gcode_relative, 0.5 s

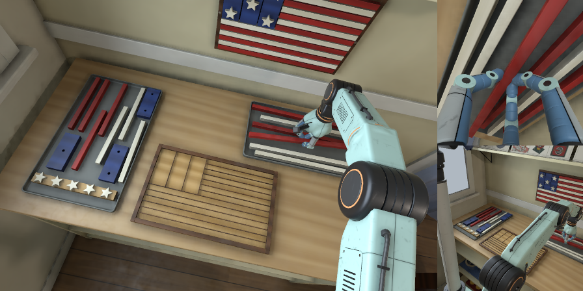R 682 -74 891, 1 0 -100, 100 3 1, 10, tips 0 -19 147, 7 7 143, -6 7 144. Base. Camera 194 257 1647, 47 -3 -88, 13 -99 10

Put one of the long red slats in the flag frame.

G91 G1 X-36.4 Y39.4 Z16.8 A0.0 B0.0 C0.0 S0.0
M100 (thumb) 0.0 0.9 -1.2
M100 (index) 2.1 -1.4 1.1
M100 (middle) -2.0 -0.4 1.0
